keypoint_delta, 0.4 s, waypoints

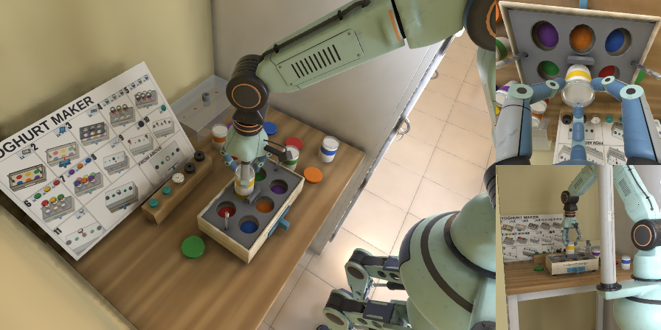R 15 562 433, -1 100 0, -88 -1 -48, 40, tips 0 -29 145, 24 14 145, -24 14 145. Base. Camera 1527, 3 78 63, 100 -4 0

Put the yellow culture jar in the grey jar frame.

R498502498488499496514500510t500528486i467480479m534480475 B500500500
